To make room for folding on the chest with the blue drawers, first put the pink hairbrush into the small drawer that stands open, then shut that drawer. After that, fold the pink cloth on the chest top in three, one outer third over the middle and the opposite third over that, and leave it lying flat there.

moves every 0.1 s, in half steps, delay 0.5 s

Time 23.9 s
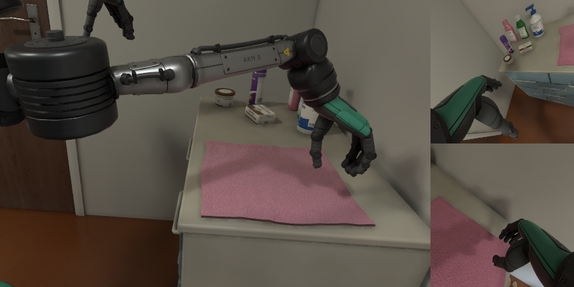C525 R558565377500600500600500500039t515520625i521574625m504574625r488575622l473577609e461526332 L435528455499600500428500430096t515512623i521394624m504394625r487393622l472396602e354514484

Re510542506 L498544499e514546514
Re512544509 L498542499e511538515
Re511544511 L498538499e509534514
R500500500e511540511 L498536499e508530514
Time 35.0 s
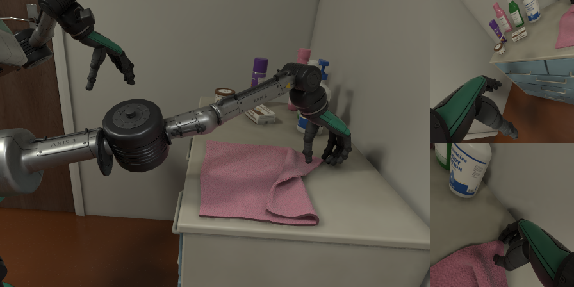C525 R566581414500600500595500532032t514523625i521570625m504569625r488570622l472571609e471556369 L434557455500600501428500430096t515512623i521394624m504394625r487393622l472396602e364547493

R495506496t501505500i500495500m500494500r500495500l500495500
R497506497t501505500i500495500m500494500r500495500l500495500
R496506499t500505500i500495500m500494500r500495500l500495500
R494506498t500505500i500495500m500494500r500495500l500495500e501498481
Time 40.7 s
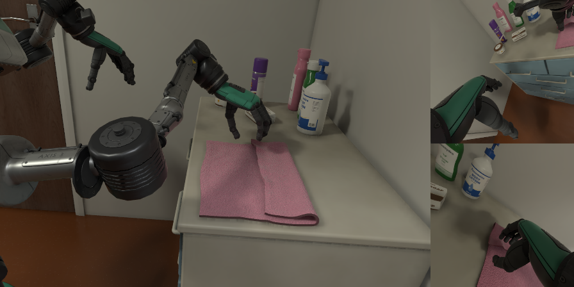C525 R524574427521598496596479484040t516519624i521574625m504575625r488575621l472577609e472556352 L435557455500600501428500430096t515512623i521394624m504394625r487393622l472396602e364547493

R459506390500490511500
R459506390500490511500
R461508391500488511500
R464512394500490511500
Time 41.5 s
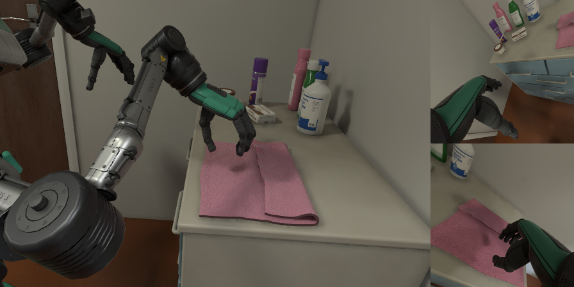C525 R509569390511599500599489495040t516520624i521574625m504575625r488575621l472577609e463561320 L435557455500600501428500430096t515512623i521394624m504394625r487393622l472396602e364547493

R504532501e491506490
R500514500e495504496
hold
hold
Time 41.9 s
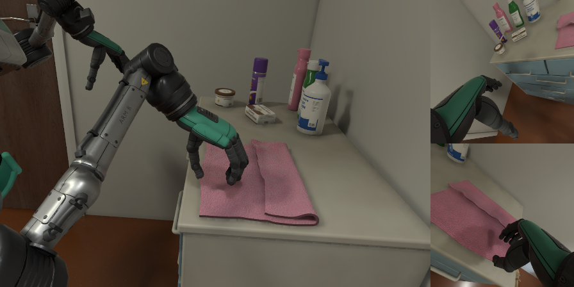C525 R505576376506600500600494500040t515520624i521574625m504575625r488575621l472577609e451568305 L434557455500600501428500430096t515512623i521394624m504394625r487393622l472396602e364547493

Rt499498500
R503506499t500504500i500495500m500496500r500495500l500496500
R505506498
R509506499i500495500m500496500l500496500
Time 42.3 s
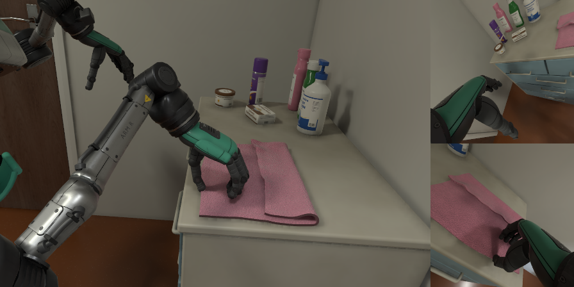C525 R506581376506600500600494501039t516521624i521574625m504575625r488575621l472577609e450570303 L434557455500600501428500430096t515512623i521394624m504394625r487393622l472396602e364547493

R509506499i500494500m500495500r500495500l500495500
R509506499t500503500i500494500l500495500
R507506498t500504500i500494500m500496500r500495500l500495500
R506506500i500494499m500495500r500495500l500495500
R508506501t500504500i500494499r500495500l500494500
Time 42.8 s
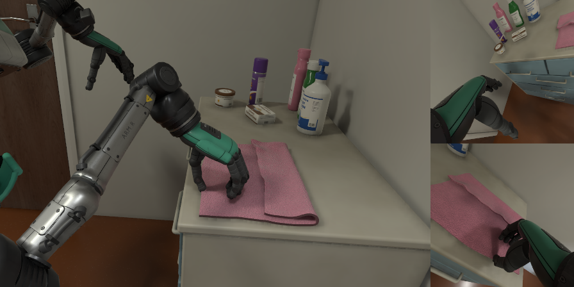C525 R506581376505600500600495501034t515522624i521570626m504571625r488571621l472574609e450570303 L434557455500600501428500430096t515512623i521394624m504394625r487393622l472396602e364548493

R508506501t500504500i500494500m500496500r500495500l500494500
R509506499t500504500m500495500r500495500l500494500
R507506498t500505500i500496500r500495500l500494500
R507506498t500505500i500494500m500496500r500495500l500494500
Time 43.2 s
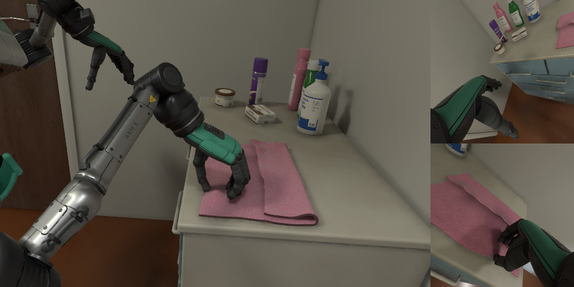C525 R508581376505600500600495501027t515523624i521565626m504567625r488566621l472569609e450570304 L434557455500600501428500430096t515512623i521394624m504394625r487393622l472396602e364548493

R509506499t500505500m500495500r500495500l501494500
R509506499t500505500i500494500r500495500l501494500
R506506500t501505500i500494499m500496500r500495500l500494500
R504506500t501505500i500494498m500496500r500495500l500495500
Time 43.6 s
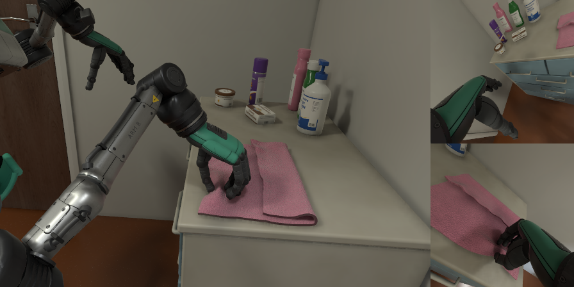C525 R509581376505600500600495501018t515527624i521558626m504561625r488560621l472562609e451570304 L434557455500600501428500430096t515512623i521394624m504394625r487393622l472396602e364548493

R509500499t501506500m500496500r500495500
R513490499t501502500m500495500r500496500
R519480501m500495500
R521472502t501504499i500497499m500497500
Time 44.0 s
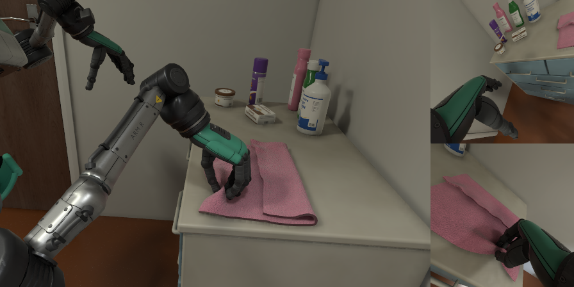C525 R510582376505600500600495501007t514532624i521552626m504556625r487554622l472554610e451570304 L434557455500600501428500430096t515512623i521394624m504394625r487393622l472396602e364548493

R526472499t502518495i499494498m501498498
R535476498501500503500t504532488i498487494m501495496
R542482497t505541479i498480490m501491494
R546484496500500504500
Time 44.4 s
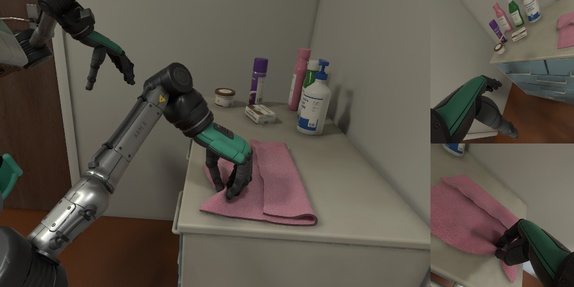C525 R512581376505600500600495501002t515533625i521550625m504551625r487548622l472549610e451569305 L434557455500600501428500430096t515512623i521394624m504394625r487393622l472396602e364548493

R548486497t507539480i501478490
R548490497499500502500
R548496499499500502500m501489494
R544504498i498478489
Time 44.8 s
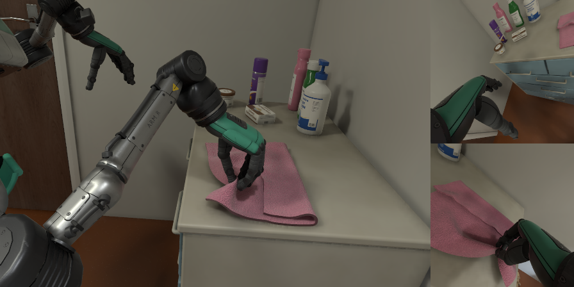C525 R518575376504600500600496501000t513536625i518551626m504550625r487547622l472549610e456567309 L434557455500600501428500430096t515512623i521394624m504394625r487393622l472396602e364548493

R539512498
R534516500500500500500
R528514500
hold
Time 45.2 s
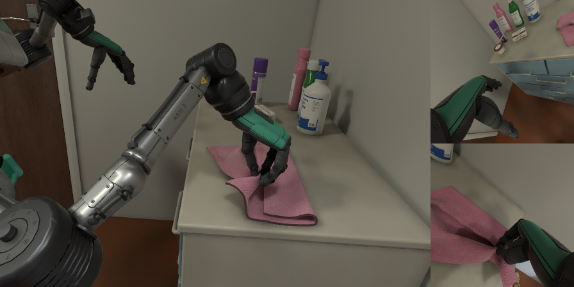C525 R527573375501600500600499501000t514537624i521551626m504551625r487547622l472549610e459565313 L434557455500600501428500430096t515512623i521394624m504394625r487393622l472396602e364548493

hold
hold
hold
Rt505535483i498481491m500491495r500502500l500501500
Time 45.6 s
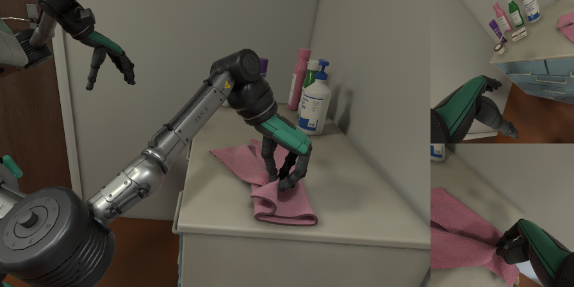C525 R536575375500600500600500501000t514537625i521551626m504551625r487547622l472549610e461565317 L435557455500600501428500430096t515512623i521394624m504394625r487393622l472396602e364548493

R500500500t503516493i499496497m500503499r499511501l498509501
Rt501492499i500517501m500515500r499521501l498519501
Rt501481500i500523499m501520500r500522500l500522500
Rt501478501i500522499m500518500l501515499
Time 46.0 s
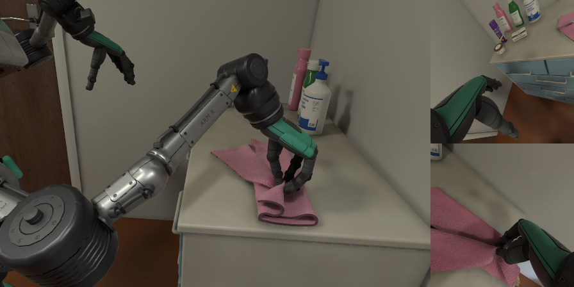C525 R537576375500600500600500501000t514537625i521551626m504551625r487547622l472549610e461565317 L434557455500600501428500430096t515512623i521394624m504394625r487393622l472396602e364548493

Rt500485501i500513499m500512500r501509499l501507499
Rt500496500i500504500r500505500l501506499
Ri500499500m500502500r500503500
hold
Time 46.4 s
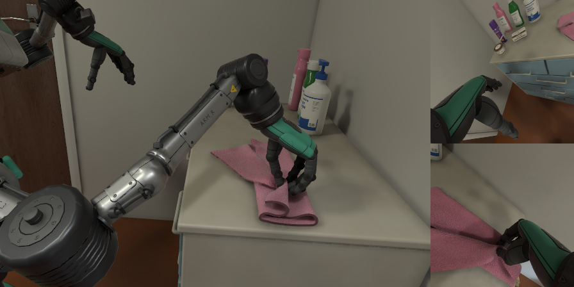C525 R537576375500600500600500501007t515537623i521558626m504559625r486561623l470562611e461565317 L435557455500600501428500430096t515512623i521394624m504394625r487393622l472396602e364548493

Ri500499500
hold
hold
hold
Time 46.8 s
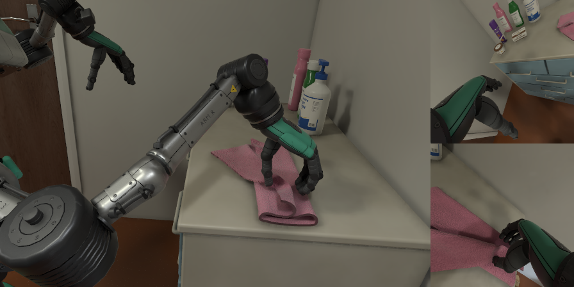C525 R537576375500600500600500501042t515518624i521576625m504575625r487574622l472575609e461565317 L435557455500600501428500430096t515512623i521394624m504394625r487393622l472396602e364548493

hold
hold
R503498499
R511498494e502494501
R522498487e503494503
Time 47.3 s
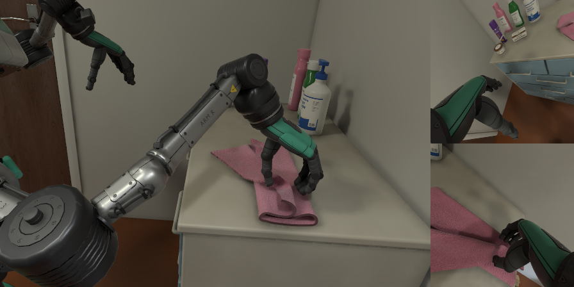C525 R537576375500600500600500501040t515519624i521574625m504575625r487575622l472577609e461565317 L435557455500600501428500430096t515512623i521394624m504394625r487393622l472396602e364548493

R531498482e504494506
R534500479e505496508
R536498480e507496509
R533498481e506496511
R531488482e509494514
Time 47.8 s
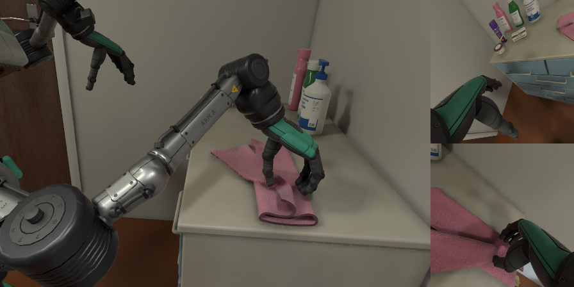C525 R539576374500600500600500501040t515519624i521574625m504575625r487575622l472577609e462564318 L435557455500600501428500430096t515512623i521394624m504394625r487393622l472396602e364547493

R527468485e510486519
R508456501501502498500e508484523
R477456527501508498500e504486517
R449470553499512497500e502488511
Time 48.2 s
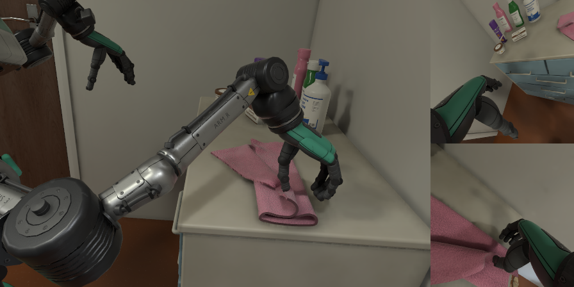C525 R545576371500600500600500501040t515519624i521574625m504575625r487575622l472577609e462563319 L435557455500600501428500430096t515512623i521394624m504394625r487393622l472396602e364547493

R432488570499516497500
R425500578499516497500
R422506579499518497500
R422506579500518500500
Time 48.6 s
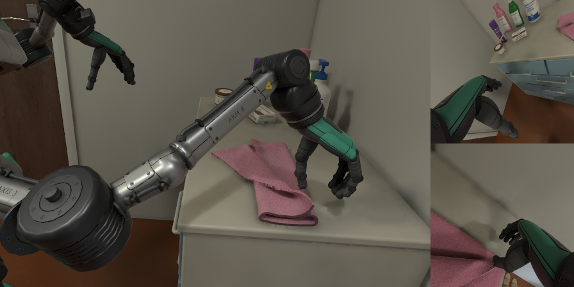C525 R550569369500600500600500500040t515519624i521574625m504575625r487575622l472577609e465560324 L435557455500600501428500430096t515512623i521394624m504394625r487393622l472396602e364547493

R422506579500516500500
R422506579500516500500e513486544
R422506579498518499500e513480550
R425510578498518499500e515480555
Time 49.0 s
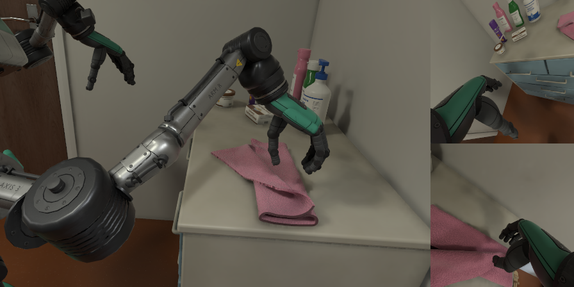C525 R538567381502600500599498490040t515519624i521574625m504575625r487575622l472577609e465559325 L435557455500600501428500430096t515512623i521394624m504394625r487393622l472396602e364547493

R433520575500514500500e513482554
R454534559500512500500e506482541 Le497498501
R482550536
R502556516
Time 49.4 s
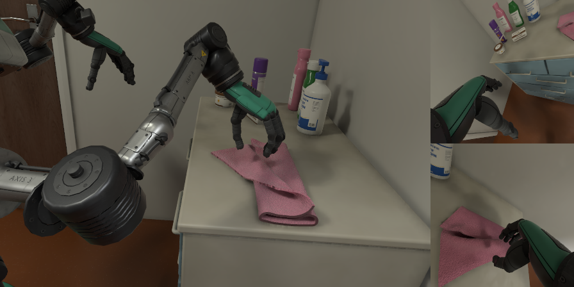C525 R522568398504600499597496478040t515519624i521574625m504575625r487575622l472577609e468558331 L435557455500600501428500430096t515512623i521394624m504394625r487393622l472396602e364547493

R509548505
R504530500
R500512500
hold
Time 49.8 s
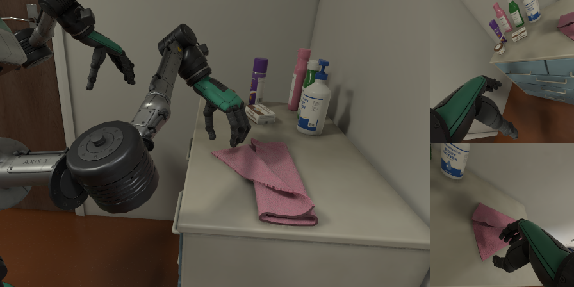C525 R509574413506600498594494466040t515519624i521574625m504575625r487575622l472577609e470554342 L434557455500600501428500430096t515512623i521394624m504394625r487393622l472396602e364547493

hold
hold
R503506497t500504500i500496500m500496500r500494500l500495500
R508506497
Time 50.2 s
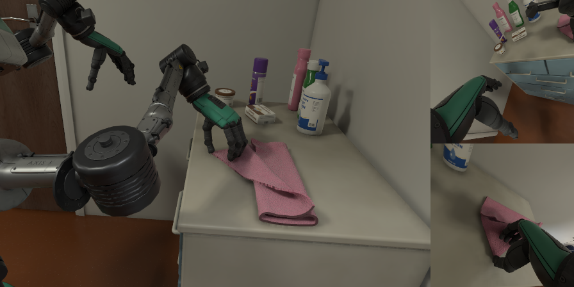C525 R510582415505600498594494466040t515519624i521574625m504575625r487575622l472577609e471556342 L435557455500600501428500430096t515512623i521394624m504394625r487393622l472396602e364547493

R508506495i500496500m500496500l500495500
R508506497t500504500i500496500m500496500r500494500l500495500
R508506497t500504500i500496500m500496500r500494500l500495500
R508506497t500504500i500496500m500496500r500494500l500495500
R508506497t500505500i500496500m500496500r500494500l500495500
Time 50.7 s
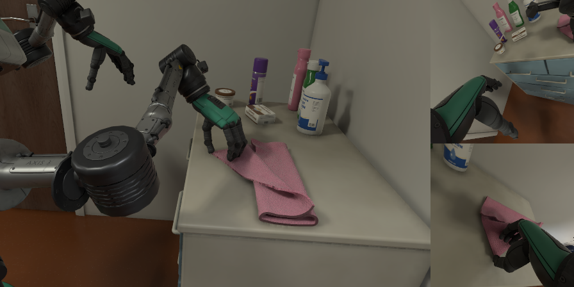C525 R510582415505600498594495466037t515520624i521573625m504573625r487572622l472574609e471556342 L434557455500600501428500430096t515512623i521394624m504394625r487393622l472396602e364547493

R508506497i500496500m500496500r500494500l500495500
R508506497t500505500i500496500m500496500r500494500l500495500
R508506497t500505500i500496500m500496500r500494500l500495500
R508506497t500506500i500496501m500496501r500494500l500495500
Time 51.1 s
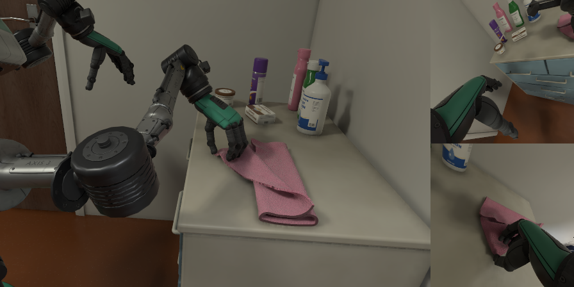C525 R511582414505600498594495466030t515523624i521568625m504568625r487565622l472569609e470556342 L434557455500600501428500430096t515512623i521394624m504394625r487393622l472396602e364547493

R508506497t501506500i500496501m500496501r500494500l500495500
R508506497t501506500i500495500m500496500r500494499l500495500
R508506497t500506500i500494500m500495500r500494499l501495500
Rt500505500i500494500m500496500l501495500
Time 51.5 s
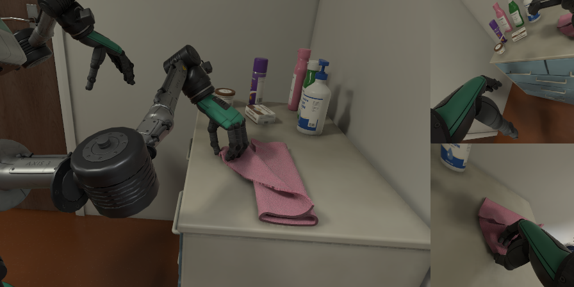C525 R513582414505600498594495466021t514526624i521562625m504563625r487557622l472562609e470557341 L434557455500600501428500430096t515512623i521394624m504394625r487393622l472396602e364547493

R504504500t500506500i500495500m500496501l500495500
R509488504499492502500t500507500i500494499m500496501l500495500
R516468508500482504500t500504499i500494498m500495500
R520452510500478504500m500494499
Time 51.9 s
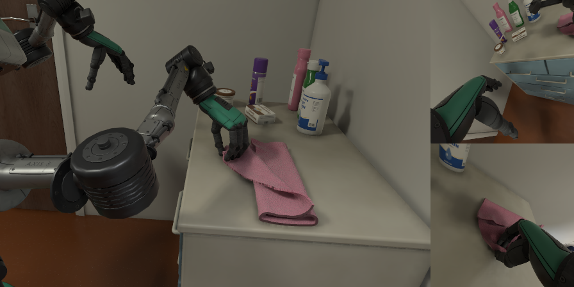C525 R514582413505600498594494466010t515532625i521557626m504558625r487551622l472557609e470557341 L434557455500600501428500430096t515512623i521394624m504394625r487393622l472396602e364547493

R517446511501478503500t501514496i499493498m500496498e496478505 Le500498500
R519448512503476503500t502529490i498486495m500494496
R525452514503476503500t504542481i498479491m501491494
R535466516501474503500t505543478i498476489m501489494
